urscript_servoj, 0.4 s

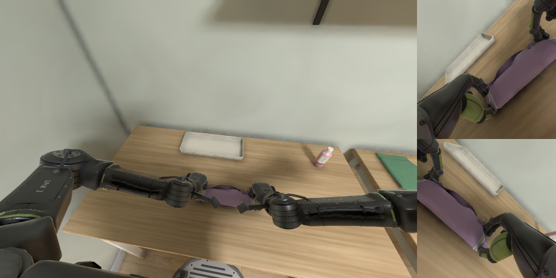R joints 72 44 -117 126 14 -69 100, 375 -128 818, 0 1 -100, 99 13 0, 31, tips 15 24 125, 24 70 125, 6 70 125, -10 41 65, -21 39 60. L joints 61 40 -103 122 16 -73 89, 380 88 816, -1 0 -100, -98 19 1, 31, tips 15 -24 125, 23 -70 125, 6 -70 125, -10 -40 66, -22 -39 60. Torso joints 460. Base. Camera 103 12 1430, 69 11 -72, 15 -99 0
servoj([1.2517, 0.7658, -2.0375, 2.1951, 0.2453, -1.2092, 1.7397]) # right
rq_move(172) # right
set_thumb([0.015, 0.024, 0.125]) # right
set_index([0.024, 0.070, 0.125]) # right
set_middle([0.006, 0.070, 0.125]) # right
set_ring([-0.010, 0.041, 0.065]) # right
set_little([-0.021, 0.039, 0.060]) # right
servoj([1.0619, 0.6905, -1.7971, 2.1348, 0.2729, -1.2750, 1.5534]) # left
rq_move(172) # left
set_thumb([0.015, -0.024, 0.125]) # left
set_index([0.023, -0.070, 0.125]) # left
set_middle([0.006, -0.070, 0.125]) # left
set_ring([-0.010, -0.040, 0.066]) # left
set_little([-0.022, -0.039, 0.060]) # left
set_torso([0.460])
set_base([0.000, 0.000, 0.0000])

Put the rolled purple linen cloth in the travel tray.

servoj([1.2519, 0.7513, -2.0642, 2.1674, 0.2288, -1.1882, 1.7627]) # right
rq_move(171) # right
set_thumb([0.015, 0.023, 0.124]) # right
servoj([1.0626, 0.6818, -1.8232, 2.1073, 0.2568, -1.2503, 1.5719]) # left
set_thumb([0.015, -0.023, 0.125]) # left
set_index([0.023, -0.070, 0.126]) # left
set_middle([0.007, -0.070, 0.125]) # left
set_little([-0.021, -0.039, 0.060]) # left
set_base([0.000, 0.000, 0.0003])
